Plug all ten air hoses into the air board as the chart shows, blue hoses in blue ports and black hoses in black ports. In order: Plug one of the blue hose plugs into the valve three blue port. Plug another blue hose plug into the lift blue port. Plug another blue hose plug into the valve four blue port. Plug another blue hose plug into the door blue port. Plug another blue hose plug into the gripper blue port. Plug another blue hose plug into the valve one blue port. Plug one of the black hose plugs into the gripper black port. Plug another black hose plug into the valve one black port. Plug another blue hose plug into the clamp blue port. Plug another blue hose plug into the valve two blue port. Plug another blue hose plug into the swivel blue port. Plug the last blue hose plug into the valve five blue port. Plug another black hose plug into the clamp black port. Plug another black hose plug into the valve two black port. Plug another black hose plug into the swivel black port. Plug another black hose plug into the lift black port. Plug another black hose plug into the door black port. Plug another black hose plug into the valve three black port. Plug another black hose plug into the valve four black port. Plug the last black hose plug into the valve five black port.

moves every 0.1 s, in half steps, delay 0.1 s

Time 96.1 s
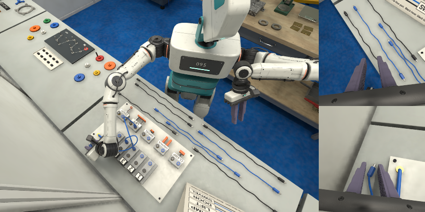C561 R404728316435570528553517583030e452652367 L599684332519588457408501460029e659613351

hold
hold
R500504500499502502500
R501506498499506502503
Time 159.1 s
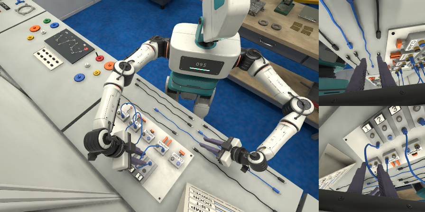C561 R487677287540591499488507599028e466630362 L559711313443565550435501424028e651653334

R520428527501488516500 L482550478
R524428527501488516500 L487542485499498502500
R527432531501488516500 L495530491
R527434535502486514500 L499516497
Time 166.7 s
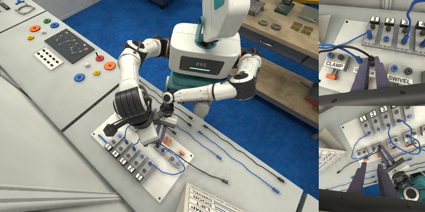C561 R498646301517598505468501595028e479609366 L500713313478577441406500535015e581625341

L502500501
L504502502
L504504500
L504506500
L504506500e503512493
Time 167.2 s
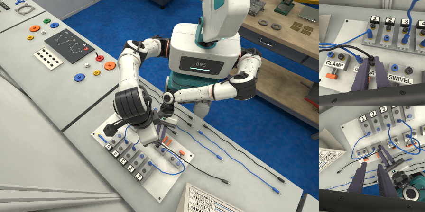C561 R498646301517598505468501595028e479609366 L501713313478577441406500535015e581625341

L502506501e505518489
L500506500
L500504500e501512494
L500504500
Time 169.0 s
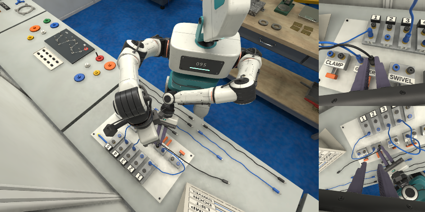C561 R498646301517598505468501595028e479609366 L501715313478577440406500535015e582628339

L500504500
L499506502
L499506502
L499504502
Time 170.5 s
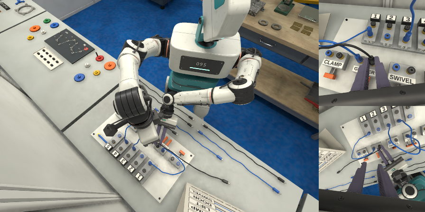C561 R499646301517598505468501595028e479609366 L501716313478577440406500535015e581629339

L498512499
L498514499
L500516500
L500516500
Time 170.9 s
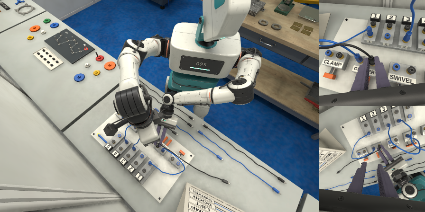C561 R499646301517598505468501595028e479609366 L501717313478576439406500535015e581630339

L498518499
L498520499
L498518499
L499518497
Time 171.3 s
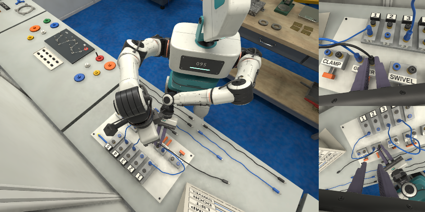C561 R499646301517598505468501595028e479609366 L501718313478576439406500535015e580630339

hold
L501522498e503518493
hold
hold
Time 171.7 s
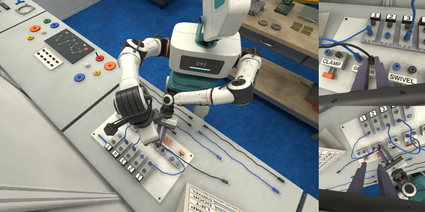C561 R499646301517598505468501595028e479609366 L501718313478576439406500535015e581631339

L501514498
L499504497
L499498497
L499492497
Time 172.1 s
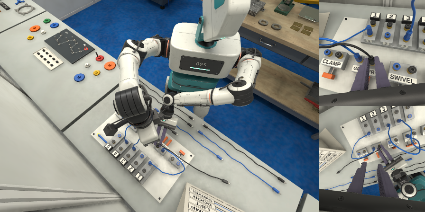C561 R498646301517598505468501595028e479609366 L501718313478576440406500535015e581631339

hold
hold
hold
L500500500500500500500
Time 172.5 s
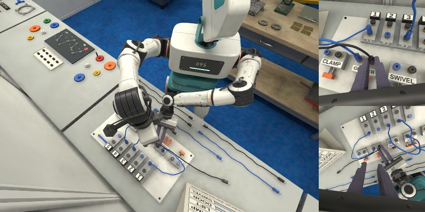C561 R498646300517598505468501595028e479609366 L501718313478578441406500535015e581631338

hold
hold
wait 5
L500500500500500500514
hold
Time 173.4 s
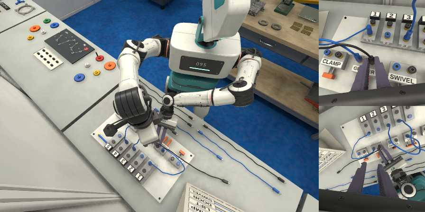C561 R498646301517598505468501595028e479609366 L501718313478578441406500535015e581631338

hold
hold
hold
hold
L502490505
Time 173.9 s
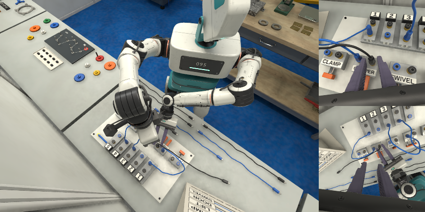C561 R498646301517598505468501595028e479609366 L501718312478578441406500535029e581631338

L506480512497500501500
L509468518
L512462526502500501500
R505502498498496499500 L516462530507498503500
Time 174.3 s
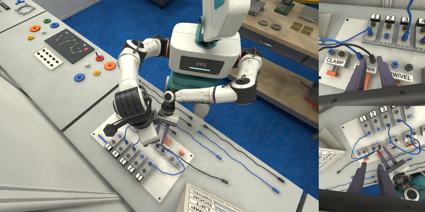C561 R498646301517598505468501595028e479609366 L502712316478577440406500535029e583628339

R515504496496492498500 L522466533512494508500
R529506492494484495500 L525470532516490512500
R541510489490478493500 L528478534523488518500
R553518486488472492500 L529484532524488518500
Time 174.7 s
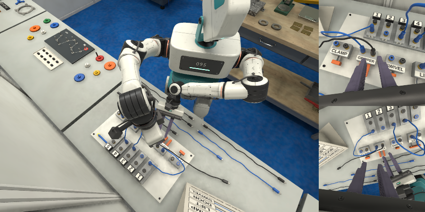C561 R503648299519598503459505591028e478609366 L507705323474581447405489530029e590623337

R559520484486470491500 L530486530527488518500
R562522483486470491500 L535486528528486516500
R560522482486470491500 L539484525528486516500
R558522481484470492500 L539486525531486515500
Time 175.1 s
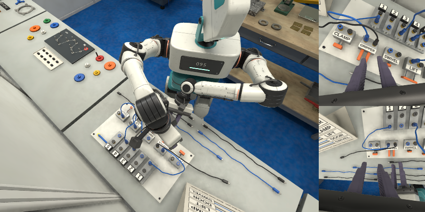C561 R516652296525597498440517578028e478610366 L514702330467586461406471516029e604623333

R558524481484470492500 L541490525531484513500
R556526481484470492500 L543492525530486512500
R557530479484470492500 L546490524528486511500
R557532479483470494500 L549490522529484509500
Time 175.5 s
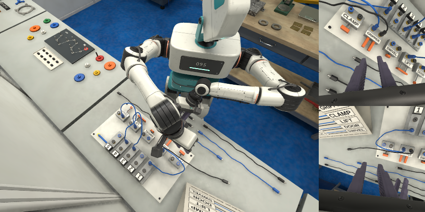C561 R529658292532595493425529560028e479613363 L524699335461589477409460497029e620626331

R556532481481470493500 L552490521531484509500
R556534481480472495500 L553490519531486509500
R553534481480472495500 L553492519530486506500
R556534481480470495500 L556492518531486504500
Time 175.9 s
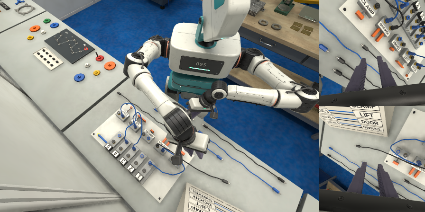C561 R541665287537592488415539536028e480618360 L535696340456590493413456477029e637631331

R554536480480472495500 L560494518531484504500e575520525
R554538480479472497500 L563496517531484504500
R553538483479472497500 L565496518532486502500
R550538484479474497500 L564498515533486500500
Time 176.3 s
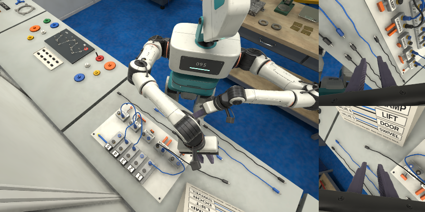C561 R553673283543589483411545510028e483624357 L549695344453588509419461457029e654636337

R547538485479474497500e509520491 L564500511533486500500
R545538484477474498500 L568502511532488498500
R545540484477474498500 L573504511533488496500
R541542484477474498500 L573504511533486496500
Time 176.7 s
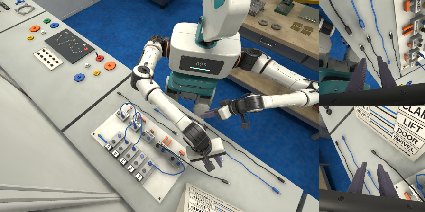C561 R564682280549585479413546484028e486629355 L564695347451583526424474440029e669643346

R539544483476476499500 L573504509533486496500
R541544484476476499500 L569504505531490495500
R541544484476474499500 L562504501527492495500
R534542485475474501500 L546504498518494495500
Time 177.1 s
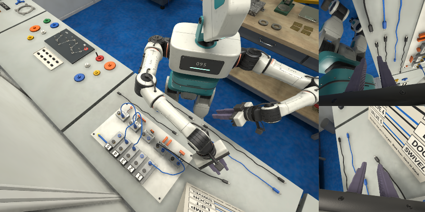C561 R573692276554580474419542459028e489636352 L580696348450576540430492429029e679648356

R530540488475476501500 L528504498511496496500
R528542487475478501500 L513502500506498496500
R528544483475478501500
R528546483473478500500
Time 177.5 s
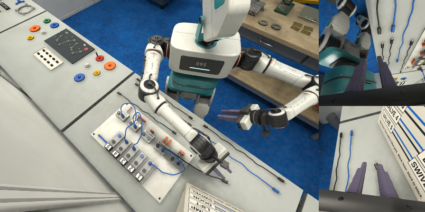C561 R580702273558575470428531438028e491645351 L585696348450574545432499426029e682649359

R525546485473478500500
R520546487474478503500
R517546488474480503500
R516544490474480503500
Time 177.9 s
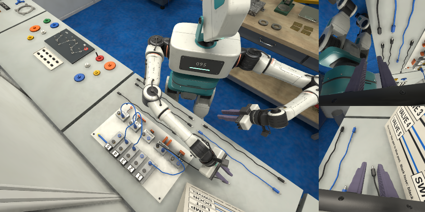C561 R586712270563570466440515421028e495655350 L585696348450574545432499427029e681649359

R512542490477482502500
R505538494481488502500
R504534497488492501500
R501524498
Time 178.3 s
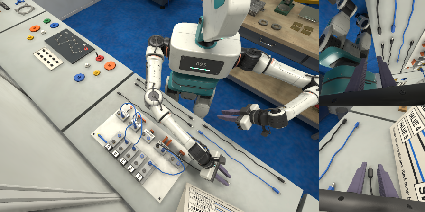C561 R588722268566565463450501413028e497665351 L585696348450574545432499427029e681649359

R501514498
R502506501
hold
R500500500
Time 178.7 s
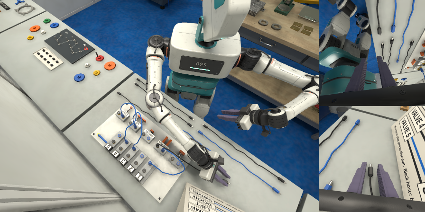C561 R588724268567565463451501413028e497666352 L585696348450574545432499427029e681649359

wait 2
R503504499
R504510497498498499500
R506518496498496499500
R507524495500496500500
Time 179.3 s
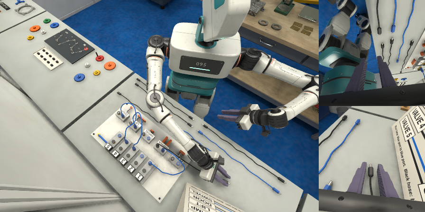C561 R588725268567564463451500413028e498667352 L585696348450574545432499427029e681649359

R505524498
R504522500500498500500
R503514499
R500506500
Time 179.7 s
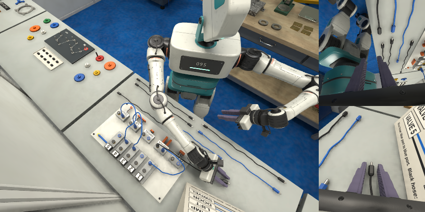C561 R590730267568564464453500412028e503671353 L585696348451574545432499427029e681649359

R496504498
hold
hold
R498504499499500502472
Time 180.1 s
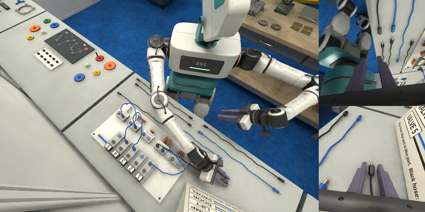C561 R590730267568564464454500411028e504672353 L585696348450574545432499427029e681649359

hold
hold
hold
hold
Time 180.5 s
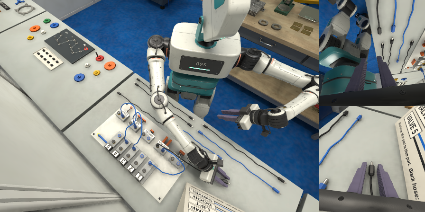C561 R590730268568564465454500411018e503672353 L585696348450574545432499427029e681649359

R496504498
hold
hold
R496494500502502501500
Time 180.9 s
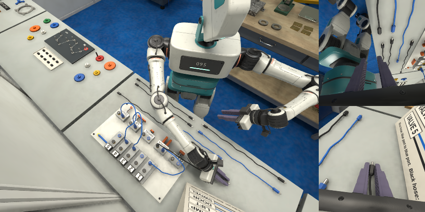C561 R590730267568564464454500411014e503672353 L585696348450574545432499427029e681649359

R496482503
R506458510501506498500
R515442520502512496500
R517430535505516494500
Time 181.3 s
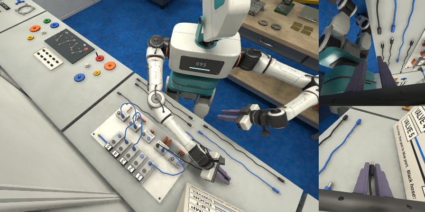C561 R590724269567564462450501413014e500668352 L585696348450574545432499427029e681649359

R520424545506520492500e466396492
R520424545509524491500e487372498
R517428544512524490500
R511432541512524488500e519380520
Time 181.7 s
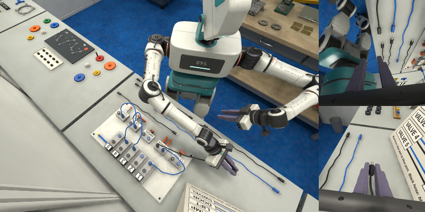C561 R595706279563562453435509424014e493639351 L585696348450574545432499427029e681648359

R509432537513526486500e509408522 Le500502500
R506432538513528486500e484456515
R502426532512530484500
R500430531513530482500
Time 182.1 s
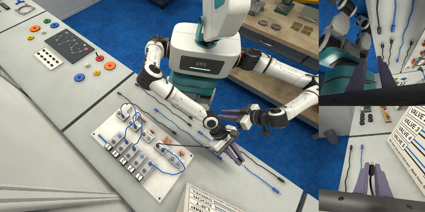C561 R596692287560560447424520438014e493627354 L585696348450574545432499427029e681648359

R496430527514530480500
R490434524514532480500e482474514
R488442525511530481500
R490444524511530481500
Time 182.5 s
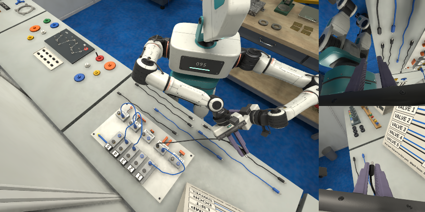C561 R594677293555557439416537460014e488621357 L585696348450574545432499427029e681648359

R488444521511530481500e494474513
R481444520511530481500
R480448519510530480500
R476452517510530480500
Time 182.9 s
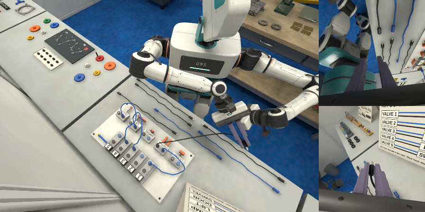C561 R591664298548555432417552483014e486616360 L585696348450574545432499427029e681648359

R473452514508530479500
R470452512508530479500e489476517
R465454512508530479500
R463456513508530479500
